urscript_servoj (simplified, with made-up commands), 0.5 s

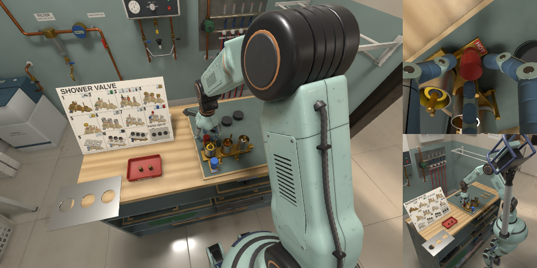R joints -4 26 105 -1 43 72, 471 33 80, -1 0 -100, 38 -93 0, 40, tips 0 -28 147, 24 14 147, -25 13 147. Torso joints 285. Base. Head -17 52. Camera 44 188 669, 59 -18 -78, -30 -96 0
servoj([-0.0681, 0.4545, 1.8267, -0.0098, 0.7430, 1.2609])
rq_move(183)
set_thumb([0.000, -0.028, 0.147])
set_index([0.024, 0.014, 0.147])
set_middle([-0.025, 0.013, 0.147])
set_torso([0.285])
set_base([0.000, 0.000, 0.0000])
set_head([-0.2995, 0.9013])

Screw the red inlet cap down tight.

servoj([-0.0684, 0.4695, 1.8337, -0.0102, 0.7206, 1.2616])
rq_move(201)
set_thumb([0.000, -0.023, 0.147])
set_index([0.020, 0.011, 0.147])
set_middle([-0.019, 0.011, 0.147])
set_base([0.000, 0.000, -0.0001])
